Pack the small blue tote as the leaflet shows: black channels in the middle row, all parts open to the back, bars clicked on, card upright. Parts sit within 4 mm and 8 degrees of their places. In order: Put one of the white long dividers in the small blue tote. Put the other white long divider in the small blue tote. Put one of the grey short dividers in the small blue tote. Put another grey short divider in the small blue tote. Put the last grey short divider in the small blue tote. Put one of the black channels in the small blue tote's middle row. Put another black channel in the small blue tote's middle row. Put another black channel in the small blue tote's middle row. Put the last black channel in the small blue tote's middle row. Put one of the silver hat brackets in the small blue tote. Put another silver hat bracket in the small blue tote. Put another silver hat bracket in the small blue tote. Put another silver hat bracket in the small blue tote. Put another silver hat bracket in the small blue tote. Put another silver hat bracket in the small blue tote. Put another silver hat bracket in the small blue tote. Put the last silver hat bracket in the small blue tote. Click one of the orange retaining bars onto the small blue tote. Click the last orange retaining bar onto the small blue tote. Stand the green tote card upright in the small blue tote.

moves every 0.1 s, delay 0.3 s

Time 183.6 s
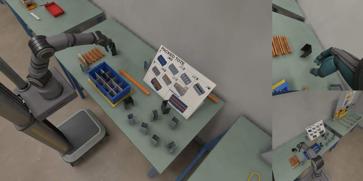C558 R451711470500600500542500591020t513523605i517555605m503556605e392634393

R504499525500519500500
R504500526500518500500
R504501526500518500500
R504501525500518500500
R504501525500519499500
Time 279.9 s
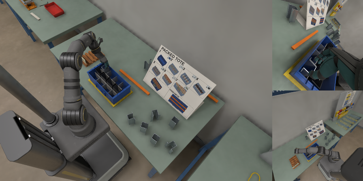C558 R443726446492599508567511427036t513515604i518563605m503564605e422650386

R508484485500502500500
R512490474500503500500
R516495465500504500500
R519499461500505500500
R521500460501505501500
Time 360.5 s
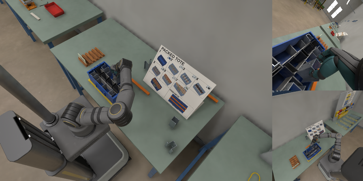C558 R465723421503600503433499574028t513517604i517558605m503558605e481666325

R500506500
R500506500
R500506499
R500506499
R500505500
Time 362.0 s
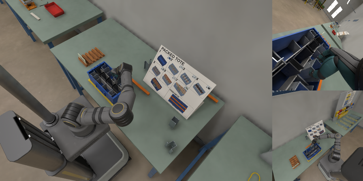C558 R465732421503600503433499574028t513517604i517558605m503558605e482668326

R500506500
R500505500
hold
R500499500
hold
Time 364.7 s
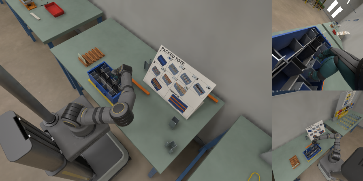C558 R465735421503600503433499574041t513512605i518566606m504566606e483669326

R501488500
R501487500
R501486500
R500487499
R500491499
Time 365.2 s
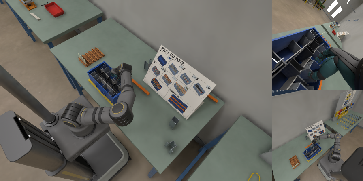C558 R464732421503600503433499574041t513512605i518566606m504566606e482668326

hold
hold
hold
R500496501t500495500i500506500m500505500
R501493501
R501487501
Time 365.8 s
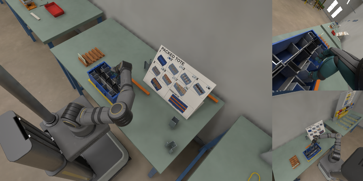C558 R465727421503600503433499574041t513512605i518566606m504566606e481667325

R502483500
R505481497500502500500m500501500
R511483493500505500500
R520489485500509500500
R527495478500513501500
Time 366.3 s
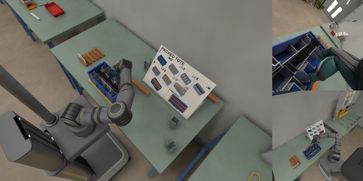C558 R465723421503600503433499574051t513508605i518571606m504571605e481665325

R532500474500515501500
R533501473500516501500
R533500474500516500500
R534498474500516500500
R535499474499516500500
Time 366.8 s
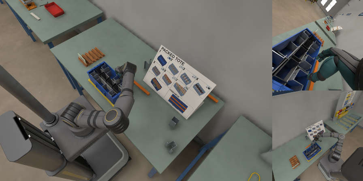C558 R473719414502600503444499583052t513507605i518572606m504571605e477663316

R536500474499516501500e489501480
R535501474499516501500e490502481
R534501473500516500500
R534500473500516500500
R535499473500516500500
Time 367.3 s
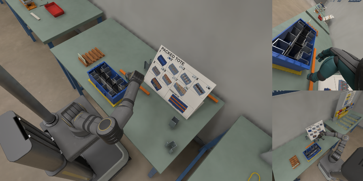C558 R490719401502600502468499595052t513507605i518572606m504571605e472662306

R536499473500516500500
R535499473500516500500
R534500474499516500500
R533500474499516501500
R533499474500516501500
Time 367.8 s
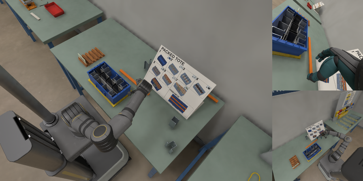C558 R505719389502600502492498600052t513507605i518572606m504571605e467662298

R533499473500516500500
R534500473500516500500
R534501473499516500500
R533501474500516500500
R532501474500516500500
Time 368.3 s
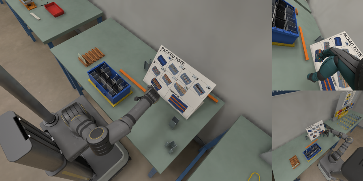C558 R519719377502600501517498599052t513507605i518572606m504571605e464661295

R532500473500516500500
R534500473499516500500
R535500473499516500500
R536500473500516500500
R535500474500516500500
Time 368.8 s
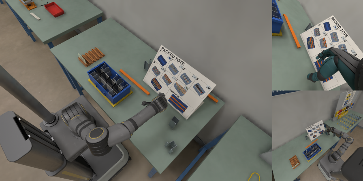C558 R532719366501600501538498593052t513507605i518572606m504571605e463661295

R533501474500516500500
R532501474499516500500
R530502475499514500500
R523508480500511500500
R514515487500507500500
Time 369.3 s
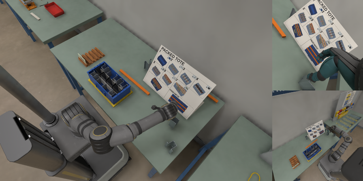C558 R549720353501600501561499579052t513507605i518572606m504571605e465662297

R506518494
R502517499
R500513501
R500510502
hold
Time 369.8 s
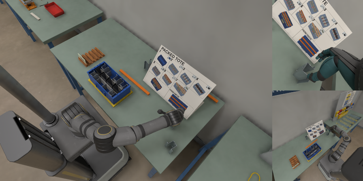C558 R556724346500600500571500571052t513507605i518572606m504571605e468664298

hold
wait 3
R500501500
R500503500
R500506500
R499509500
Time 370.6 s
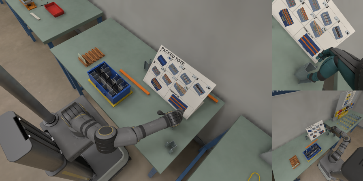C558 R557728346500600500571500571052t513507605i518572606m504571605e469666298

R499512499
R499514499
R500514499500499500500
R499512500
R499508501
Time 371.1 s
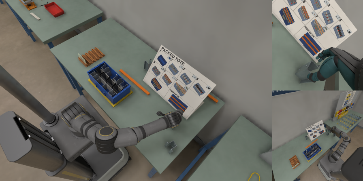C558 R556731346500600500571500571052t513507605i518572606m504571605e469667297

R499505501500500499500
hold
hold
hold
hold
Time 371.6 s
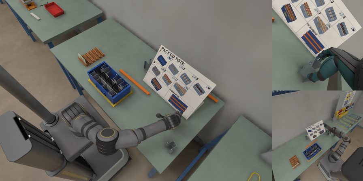C558 R556736346501600500570499571052t513507605i518572606m504571605e469669297

hold
hold
R499500501
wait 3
Rt500503500i500498500m500497500
Rt500505500i500496500m500495500
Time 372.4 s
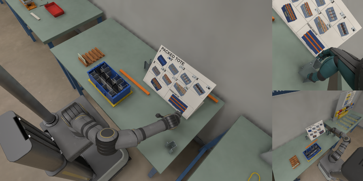C558 R556736346501600500570499571052t513507605i518572606m504571605e469669297

Ri500496500m500495500
Rt500504500i500495500m500495500
Rt500504500i500495500m500495500
Rt500504500i500495500m500495500
Rt500504500i500494500m500495500
Rt500504500i500494500m500494500
Rt500504500i500494500m500499500
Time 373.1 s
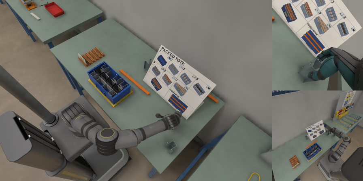C558 R556736346501600500570499571040t513513605i518566606m504565606e469669297

Rt500501500i500499500m500499500
Rt500508499i500495499m500497499
Rt501515497i500491498m500494498
Rt501520495i500487496m500492497
hold
Rt502520495i499486496m500492498
hold
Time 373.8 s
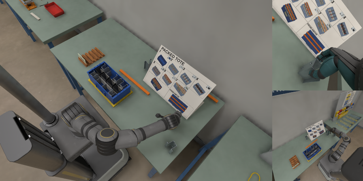C558 R556736346501600500570499571030t513517605i518560606m504560606e469669297

hold
R500497500
R500493500
R500487500
R500481500
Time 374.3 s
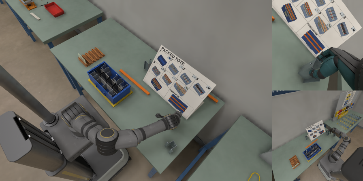C558 R556736346501600500570499571029t513517605i517558605m503559605e469669297

R501474500
R502468500
R501462501
R500458501
R500455501
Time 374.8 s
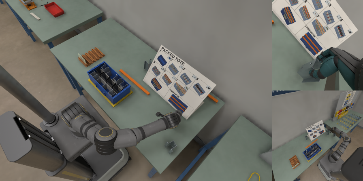C558 R556731346501600500570499571029t513517605i517558605m503559606e468666297

R499455502
R495459505500498500500
R488467508500495501500
R477479512500490500500
R468489516500487500500
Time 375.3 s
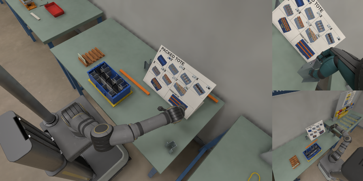C558 R556712346501600500570499571029t513517605i517558605m503559606e466660299

R462496521500484500500
R460499523500483501500
R460499523500483501500
R461499521500483501500
R461499521500483500500
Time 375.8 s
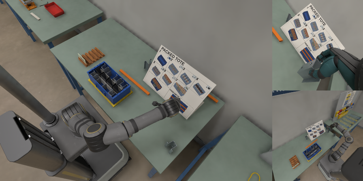C558 R546703351501600500559499580029t513517605i517558605m503559606e461656297

R460499521500483500500t501521495i500487497
R460499522500483500500e493504491
R461499522500483501500e495505493
R462501522501483501500
R462502522500483501500
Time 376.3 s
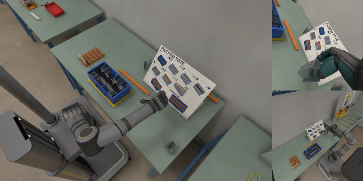C558 R530703360501600500539499592029t513517605i517558605m503559606e456655293

R462502522500483501500
R461501522500483501500
R461499521500484501500
R461498520500484500500
R461499520500483500500
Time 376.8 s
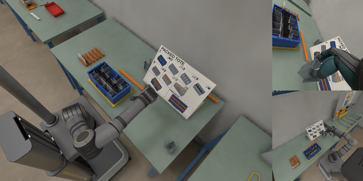C558 R511704371501600500511499599029t513517605i518558606m503559606e454656291

R460499520501483500500
R460500520501483501500e508505501
R460500520500484501500e509504503
R461500520500483501500
R461499520500483500500
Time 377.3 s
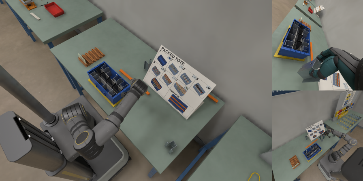C558 R495704379501600501489500599028t513517605i518558606m503559606e454657291

R461499521500483500500
R462499522500483500500
R461499523500483501500
R461499522500484501500
R460499521500484501500e517499520
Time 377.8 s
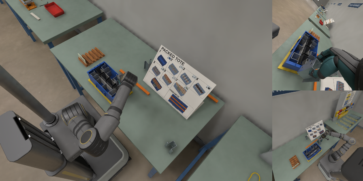C558 R476704389501600501461499592028t513518605i518558606m503559606e459658294

R461500521501484500500
R466502519501487500500
R472505517501491500500
R478507513
R483508510
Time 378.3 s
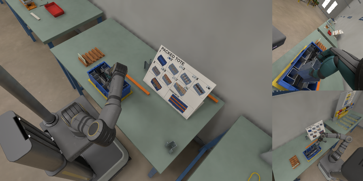C558 R458704399500600501439499579028t513518605i518558606m503559606e466656302

R489506506
R493504504
R497502501
hold
hold
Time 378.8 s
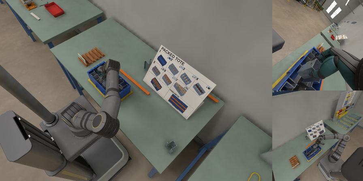C558 R448707404500600501433499574028t513518605i518558606m503559606e468654309

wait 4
R501499500
hold
hold
R500500500
R500502500
R499505499501500499500
R499507498502500498500
